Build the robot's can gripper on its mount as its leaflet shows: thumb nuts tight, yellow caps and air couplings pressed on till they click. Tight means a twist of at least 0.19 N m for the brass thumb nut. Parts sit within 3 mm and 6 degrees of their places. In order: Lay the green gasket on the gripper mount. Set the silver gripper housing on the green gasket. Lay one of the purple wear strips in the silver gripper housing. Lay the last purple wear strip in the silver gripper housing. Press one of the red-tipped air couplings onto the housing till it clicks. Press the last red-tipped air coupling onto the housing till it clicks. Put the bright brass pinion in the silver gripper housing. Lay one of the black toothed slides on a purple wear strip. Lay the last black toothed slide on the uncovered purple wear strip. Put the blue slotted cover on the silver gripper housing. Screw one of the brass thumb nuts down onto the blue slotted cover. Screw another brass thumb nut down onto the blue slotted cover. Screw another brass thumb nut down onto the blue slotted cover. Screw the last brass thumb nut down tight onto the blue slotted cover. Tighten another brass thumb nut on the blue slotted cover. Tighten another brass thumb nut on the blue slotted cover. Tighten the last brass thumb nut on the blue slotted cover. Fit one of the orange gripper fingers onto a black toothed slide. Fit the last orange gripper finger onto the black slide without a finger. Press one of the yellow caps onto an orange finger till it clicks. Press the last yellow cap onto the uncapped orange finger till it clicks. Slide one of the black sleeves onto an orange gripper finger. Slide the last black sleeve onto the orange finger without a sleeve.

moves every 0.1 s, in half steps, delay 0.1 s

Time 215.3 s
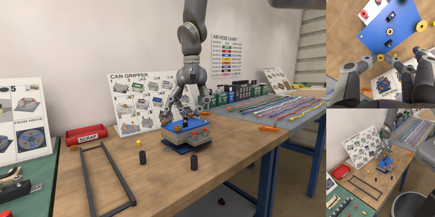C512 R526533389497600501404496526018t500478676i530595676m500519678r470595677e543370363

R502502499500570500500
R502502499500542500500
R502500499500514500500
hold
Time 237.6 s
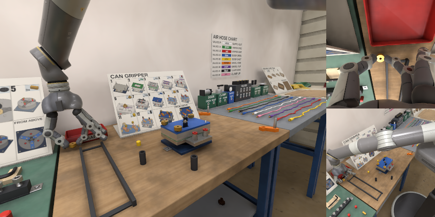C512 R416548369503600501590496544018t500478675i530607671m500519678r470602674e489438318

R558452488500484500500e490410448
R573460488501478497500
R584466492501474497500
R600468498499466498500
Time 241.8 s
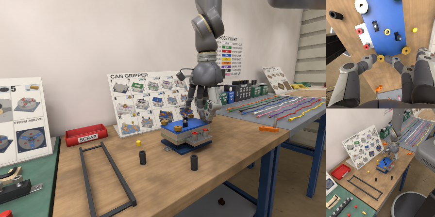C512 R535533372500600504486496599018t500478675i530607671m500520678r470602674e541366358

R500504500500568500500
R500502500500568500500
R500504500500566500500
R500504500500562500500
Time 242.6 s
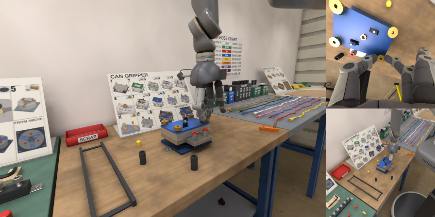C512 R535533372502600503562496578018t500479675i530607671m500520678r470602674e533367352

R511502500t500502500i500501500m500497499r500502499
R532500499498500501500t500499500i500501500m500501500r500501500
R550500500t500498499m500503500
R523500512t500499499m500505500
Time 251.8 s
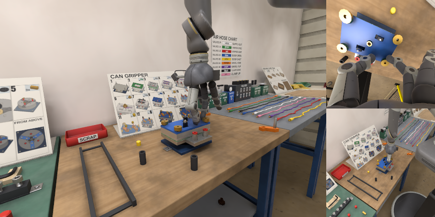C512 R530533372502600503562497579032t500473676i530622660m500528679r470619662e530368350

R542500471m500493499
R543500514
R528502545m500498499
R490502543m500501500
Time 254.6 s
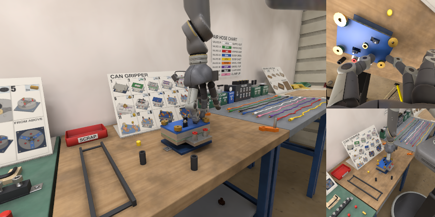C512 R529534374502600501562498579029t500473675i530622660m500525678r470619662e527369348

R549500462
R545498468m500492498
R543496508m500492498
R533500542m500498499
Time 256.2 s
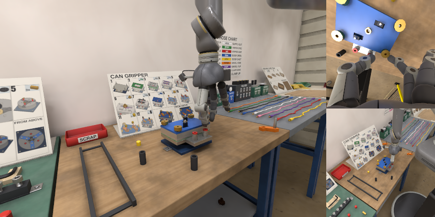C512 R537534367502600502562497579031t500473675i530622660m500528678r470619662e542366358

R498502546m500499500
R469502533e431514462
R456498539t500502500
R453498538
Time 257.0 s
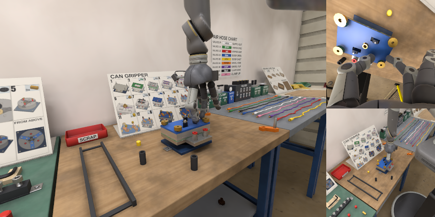C512 R529534374502600501562498578029t500472676i530622660m500525678r470619662e527369349

R550502463m500499500
R547500462
R523500497t500499500m500495499
R492502538499490498500m500497499
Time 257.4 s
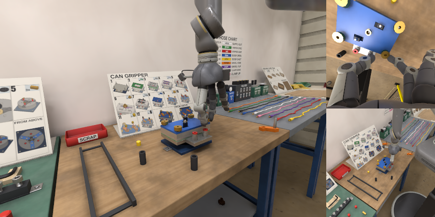C512 R536534367502600502562497579032t500473676i530622660m500528679r470619662e541366358

R484504533499456498500
R496502511500426500500
R504500500500414500500
R504500500502412499500
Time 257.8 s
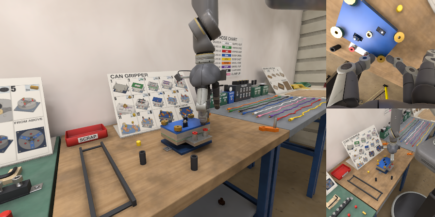C512 R535534372501600502535498594030t500472675i530622660m500525678r470619662e538367356

R496500500503412501500
R497500499503424501500
R504500498500460500500
R502500499500490500500
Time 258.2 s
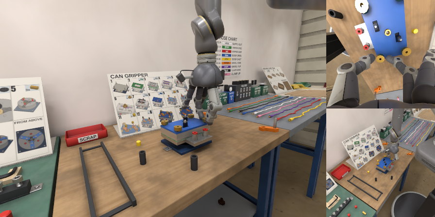C512 R535534372499600504471496596030t500472675i530622660m500525678r470619662e542367359

hold
hold
R502500499500464500500
R502500499503426501500
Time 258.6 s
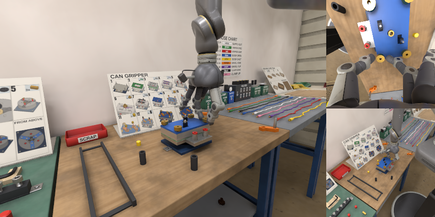C512 R535534372499600504467496594030t500472675i530622660m500525678r470619662e542367359

R502502499503414503500
R500502500503414503500
R502502499502414506500
R500502500502420506500
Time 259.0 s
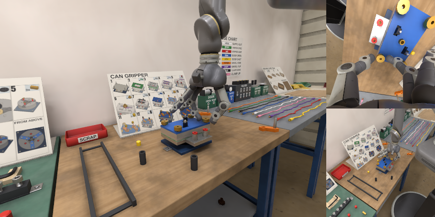C512 R536534372495600504419494558030t500472675i530622660m500525678r470619662e546367362

R501502502502450504500
hold
hold
Rt500502500i500503497m500498500
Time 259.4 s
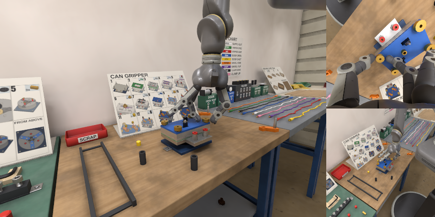C512 R535535373491600503403491522030t500472675i530622660m500525678r470619662e551368365

R502500499t500504500m500496500
hold
Rt500504500m500496500
Rt500504500m500496500
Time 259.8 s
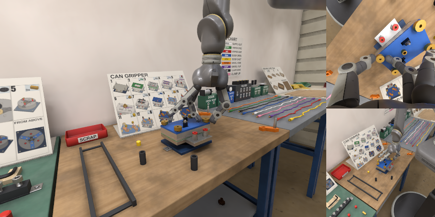C512 R536535372491600503403490523024t500475675i530621660m500523678r470619662e552368365

Rt500504500m500496500
Rt500504500m500496500
R498502501500510500500t500501500m500498500
R498502501500522500500t500510496i500501499m500485494r500503497
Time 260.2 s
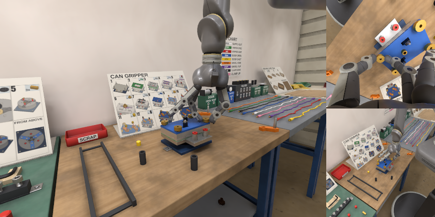C512 R536534372491600503403491523019t500478676i530621660m500519678r470619662e552367365

R500502500500526500500t500519492i500498502m500472487r500499500
R500502500500528500500t500523490i500494505m500468484r500496503
R500500500500528500500i500492506r500495503
R501500502500528500500i500492506r500497502
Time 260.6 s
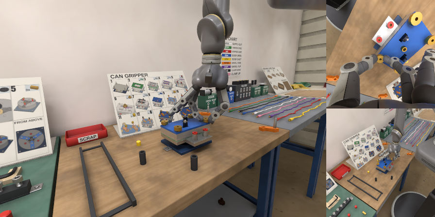C512 R536535372492600504410491543011t500481674i530617664m500515676r470612667e550368364

R501500502500528500500i500494504m500470485r500499501
R502500504500528500500i500495504r500501499
R502502506502528499500i500495503
R505500507502528499500i500495503r500501499
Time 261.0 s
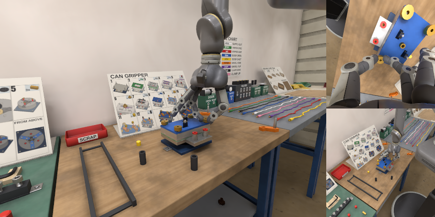C512 R535535371493600505419491558008t500483674i530609669m500514676r470607671e549368364

R506500508500528500500t500517493
R507500510501528502500i500496502
R507500510501528502500
R508500509502528499500i500496502r500504497
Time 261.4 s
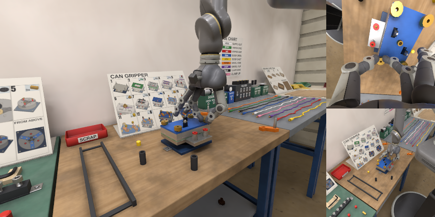C512 R534535371494600507433491574006t500484673i530604672m500513676r470604673e547367363

R509498511502530499500t500517492i500496502e500500500
R511500510502530499500
R514500512500530500500t500517493i500497501
R516500511500528500500
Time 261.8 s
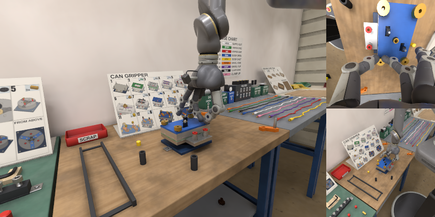C512 R533535371495600508450491586004t500485673i530600674m500512676r470602674e546368362

R517500510502528499500i500497501
R520498511502530499500
R520500511501530497500
R522500510501530497500
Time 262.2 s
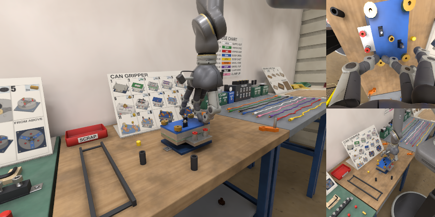C512 R532535371497600509471491595003t500485674i530596676m500511676r470602674e544368361

R523500508500524500500t500517492i500498501m500474486
R531504511500518500500t500515494m500480490
R531502511499514498500
R530502509501512497500t500493503i500515492m500510506r500515490
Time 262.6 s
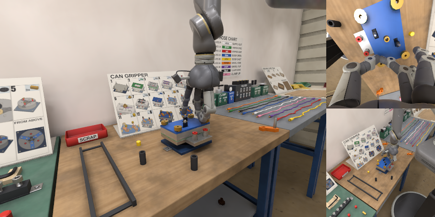C512 R531534371497600509484491598000t500488673i530595676m500503672r470601674e544367361

R503500501500500500500i500530480m500506506r500523483
Rm500505505r500521484
Ri500516488
R504504500t500506498i500504497m500497499r500503497
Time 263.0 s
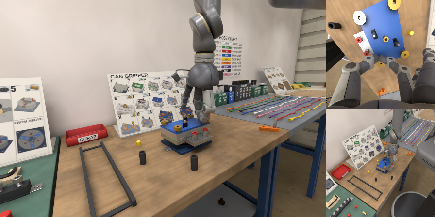C512 R531534371497600509486491599000t500482675i530619661m500504675r470620661e543367359

Rt500516494i500495505m500483490r500497503
Rt500522490i500493506m500471482r500492506
Ri500493506m500474484r500493506
R503498501t500514493i500498502m500482489r500496503
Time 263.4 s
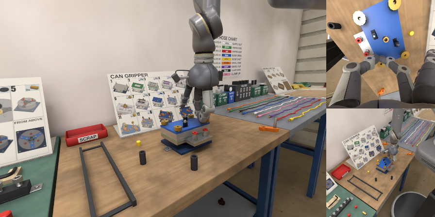C512 R531534371498600509486491599000t500487674i530621661m500501674r470620661e542367359

R503498501t500502498i500505496m500500498r500503498
R503498501t500488501i500508493m500519503r500507494
Rt500485502m500524504r500508493
Ri500505496m500524505r500504496
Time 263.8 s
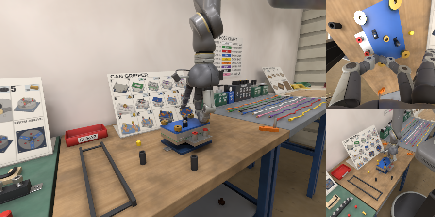C512 R531534370498600509486491599000t500484674i530620661m500505674r470621661e542366359

Rm500520504r500504496
Rm500506501
R502498499m500501500
R500498500m500498500
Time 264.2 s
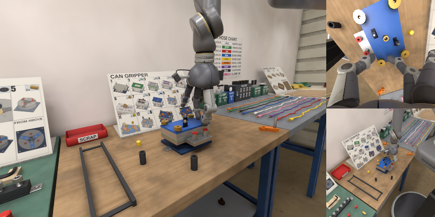C512 R531534371498600509486491599034t500472676i530624657m500529678r470621660e542366359

R500498500
R500496500
R500494500
hold
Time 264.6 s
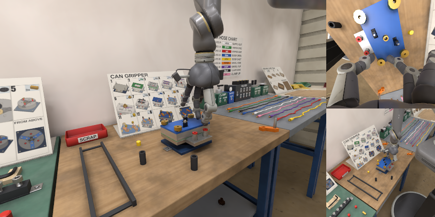C512 R531533371498600509486491599032t500471676i530625657m500527678r470622660e542366359

R500498500
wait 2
R503500501
R518502505
R530502509501494497500
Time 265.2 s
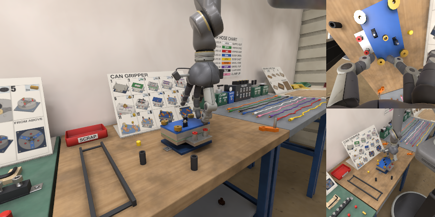C512 R531532371498600509486491599032t500471676i530625657m500527678r470622660e542365358

R523502508501468497500
R506500504500440500500
R501500502500426500500
R503500501500424500500
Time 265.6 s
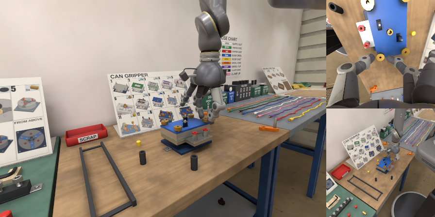C512 R535533372497600509463491592032t500471676i530625657m500527678r470622660e547366361

R502502499500426500500
R500502500500426500500
R498502501500424500500
R500502500500424500500
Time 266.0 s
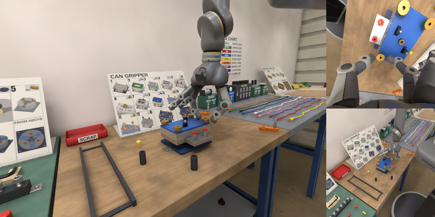C512 R536533373493600506418491556032t500471676i530625657m500527678r470622660e550366363

R502502499498426501500
R500504500498432501500
R501502502500458500500
hold
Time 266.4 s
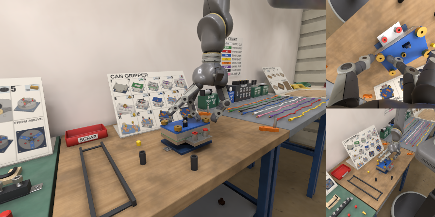C512 R536534373491600500400491503032t500471676i530625657m500527678r470622660e554367366

hold
hold
Rt500504500m500495500r500503497
Rt500505500m500494500
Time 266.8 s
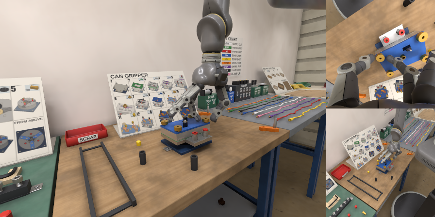C512 R536534373491600500400491497032t500471676i530625657m500527678r470622660e554367366

Rt500505500m500494500
Rt500505500m500494500
Rt500502500m500494500
Rt500504498i500499501m500492497
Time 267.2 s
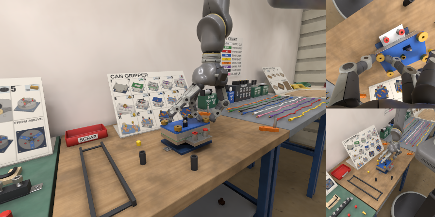C512 R536534373491600500400491497022t500476676i530625657m500521679r470621661e554367366

Rt500513495i500495504m500480491r500500499
Rt500521491i500493506m500469484r500497503
R500500500500502500500t500522490i500493506m500467483r500494505
R500500500500512500500t500523490i500492506r500494505
R501500502500522500500t500522491i500492506m500467484r500493505
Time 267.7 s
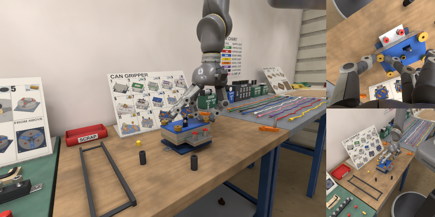C512 R536534373491600500400491497018t500478675i530619662m500519678r470617664e554367366

R501500502500528500500i500492506r500494504
R500500500500528500500i500492505r500496503
R500500500500520500500i500492505r500495503
R500500500500514500500
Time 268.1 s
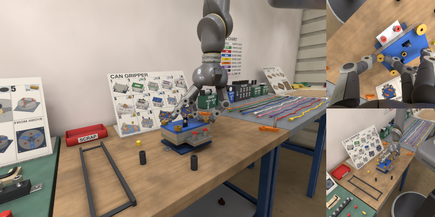C512 R536534373491600501402491515018t500478675i530609669m500519678r470609669e553367365

R500500500500510500500i500493504r500498501
R500500500500510500500r500497501
R499500498500510500500
R498500496500512500500i500497501r500496502
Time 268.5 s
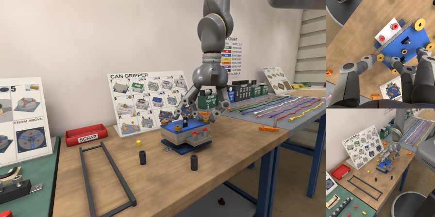C512 R536534373491600502403490524017t500478675i530601674m500518678r470605672e553367365

R498500496500518500500r500494503
R498500496500524500500i500498501
R498500494500526500500i500497501
R498500494499528498500r500497501
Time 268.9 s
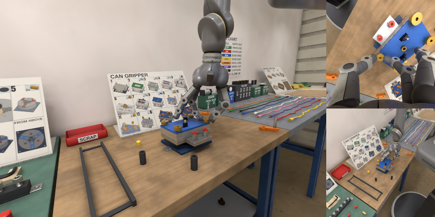C512 R536534373491599504407490536017t500478675i530598675m500518678r470599675e552367365

R498502496499528498500
R499502498500528500500
R499502498500528500500
R499502498500528500500
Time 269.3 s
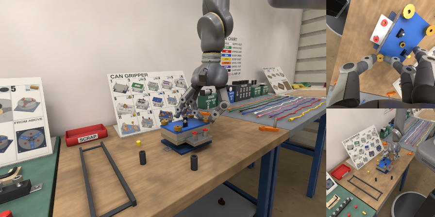C512 R536534373492600506417490555016t500478675i530595676m500518678r470595676e550366364

R499504498500522500500
R500504500498514501500
R500500500500500500500
hold
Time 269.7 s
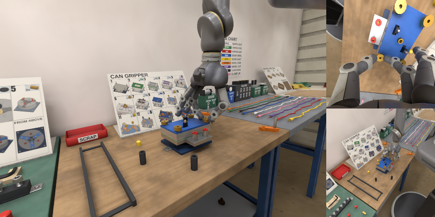C512 R536533373493600507426490566016t500478675i530595676m500517677r470595676e550366363

Rt500520492m500475488r500499500
Rt500514494r500501500
Rt500510496i500501499m500476487
Rt500511496m500475487
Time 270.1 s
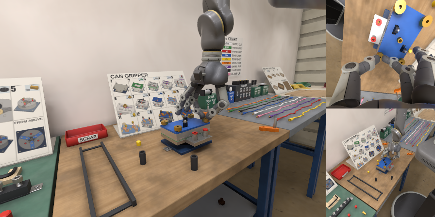C512 R536532373493599507425490565003t500487672i530595676m500513676r470595676e550365362

R500508500t500508497i500505498m500479489r500503498
R500506500t500498501i500513493m500494496r500515492
Rt500488503i500521488m500509501r500520488
Rt500485504m500514502r500519488
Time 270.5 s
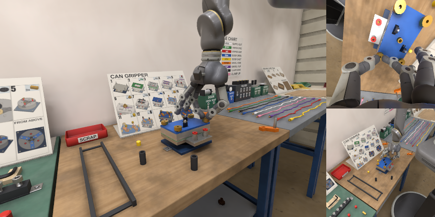C512 R536532373493600507425490565003t500487672i530601673m500513676r470601673e549365362

Rt500482505i500515489m500515503r500512491
Rt500481505i500510492m500509501r500510492
Rt500481505i500507494m500503500
Rt500494501
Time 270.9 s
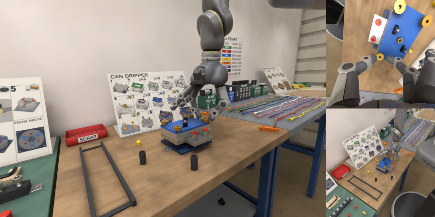C512 R536533373493600507425490565030t500473675i530621660m500527678r470621660e549366362

Rt500502500
R499502498t500505499i500502498
hold
R500500500
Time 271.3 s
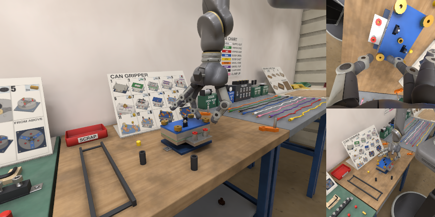C512 R536533373493600507425490565035t500469676i530622659m500527678r470623659e549366363

hold
hold
hold
hold
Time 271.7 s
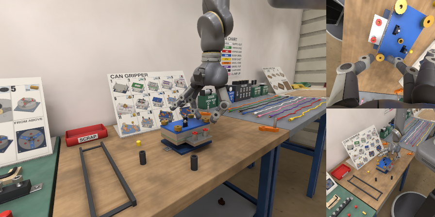C512 R536533373493600507425490565033t500471676i530622659m500527678r470623659e550366363

R501500502
hold
hold
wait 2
R497500499500496500500
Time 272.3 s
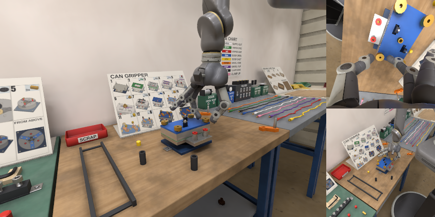C512 R536533373493600507425490565033t500471676i530622659m500527678r470623659e550366363

R497502499500474500500
R500502500500450500500
R503504501500438500500
R503504501500440500500
